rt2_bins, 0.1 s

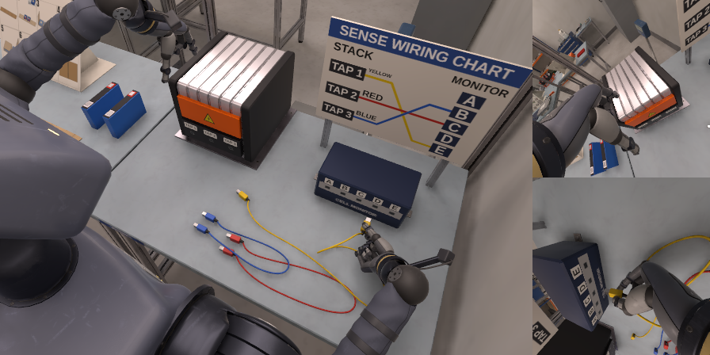R 513 -304 926, 70 70 -15, 6 -26 -96, 2, tips 16 34 124, 16 59 125, 6 44 64, -10 43 57, -22 41 52. L 565 231 1200, 0 0 -100, -100 0 0, 72, tips 15 12 123, 16 -105 124, 6 -44 75, -10 -40 66, -22 -39 60. Base. Camera 35 -267 1692, 53 27 -80, 46 -89 1

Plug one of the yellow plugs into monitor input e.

0 133 119 126 142 131 115 255 128 129 128 128 126 127 128 129 128 128 128 128 128 128 128 128 128 128 128 128 128 64 128 128 128 128 128 128 128 128 128 128 128 128 128 128 128 128 128 128
